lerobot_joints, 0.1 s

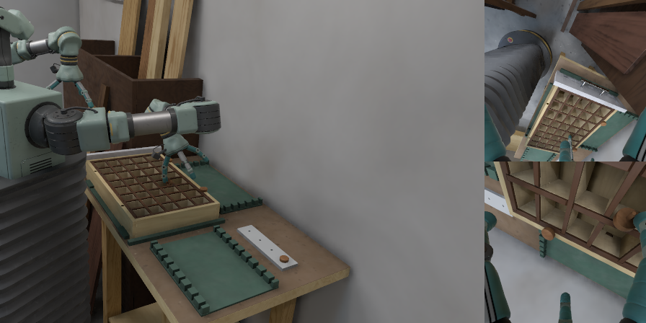R joints 100 46 -108 118 -151 127 159, 467 -326 117, 14 -48 -86, 71 66 -25, 142, tips 0 -95 138, 82 48 139, -82 48 139. L joints 101 43 -75 109 -127 138 43, 444 210 265, 0 -1 -100, 89 45 0, 142, tips 0 109 127, 95 -55 129, -95 -55 129. Torso joints 386. Base. Camera -691 -1046 715, 85 38 -37, 44 -89 11
{"right_j1.pos": 100.2, "right_j2.pos": 45.6, "right_j3.pos": -108.3, "right_j4.pos": 117.8, "right_j5.pos": -151.5, "right_j6.pos": 127.5, "right_j7.pos": 159.3, "right_grip.pos": 100, "right_thumb_x.pos": 0.0, "right_thumb_y.pos": -95.3, "right_thumb_z.pos": 137.9, "right_index_x.pos": 82.3, "right_index_y.pos": 48.1, "right_index_z.pos": 138.6, "right_middle_x.pos": -82.2, "right_middle_y.pos": 47.8, "right_middle_z.pos": 138.5, "left_j1.pos": 101.2, "left_j2.pos": 43.1, "left_j3.pos": -75.1, "left_j4.pos": 108.8, "left_j5.pos": -127.1, "left_j6.pos": 138.2, "left_j7.pos": 43.2, "left_grip.pos": 100, "left_thumb_x.pos": 0.0, "left_thumb_y.pos": 109.2, "left_thumb_z.pos": 127.0, "left_index_x.pos": 94.9, "left_index_y.pos": -54.9, "left_index_z.pos": 129.0, "left_middle_x.pos": -94.9, "left_middle_y.pos": -54.8, "left_middle_z.pos": 129.0, "t1.pos": 386.4, "forward.pos": 0.0, "left.pos": 0.0, "turn_left.pos": 0.0}

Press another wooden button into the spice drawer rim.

{"right_j1.pos": 98.7, "right_j2.pos": 48.5, "right_j3.pos": -105.3, "right_j4.pos": 116.6, "right_j5.pos": -149.1, "right_j6.pos": 124.4, "right_j7.pos": 157.9, "right_grip.pos": 100, "right_thumb_x.pos": 0.0, "right_thumb_y.pos": -95.4, "right_thumb_z.pos": 137.9, "right_index_x.pos": 75.2, "right_index_y.pos": 46.9, "right_index_z.pos": 141.6, "right_middle_x.pos": -81.6, "right_middle_y.pos": 47.7, "right_middle_z.pos": 138.6, "left_j1.pos": 101.2, "left_j2.pos": 43.1, "left_j3.pos": -75.1, "left_j4.pos": 108.7, "left_j5.pos": -127.1, "left_j6.pos": 138.2, "left_j7.pos": 43.2, "left_grip.pos": 100, "left_thumb_x.pos": 0.0, "left_thumb_y.pos": 109.3, "left_thumb_z.pos": 126.9, "left_index_x.pos": 95.7, "left_index_y.pos": -55.5, "left_index_z.pos": 128.0, "left_middle_x.pos": -95.7, "left_middle_y.pos": -55.4, "left_middle_z.pos": 128.0, "t1.pos": 386.4, "forward.pos": 0.0, "left.pos": 0.0, "turn_left.pos": 0.0}
